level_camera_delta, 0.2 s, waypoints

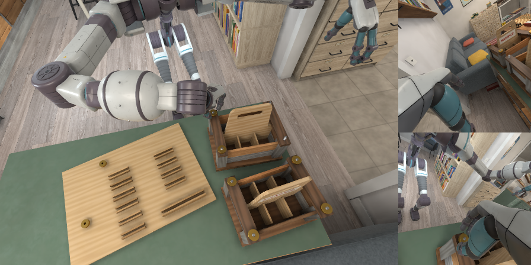R 8 606 449, 6 100 3, 54 -6 84, 31, tips 22 32 154, 34 83 155, 9 83 155. L 477 477 605, 1 100 0, -34 0 94, 119, tips 21 14 152, 30 -130 154, 6 -130 154. Camera 1523, -6 86 50, 100 7 0

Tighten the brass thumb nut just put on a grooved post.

R502501498499451502490t499499500i500494500m500493500 L501500500500500500500
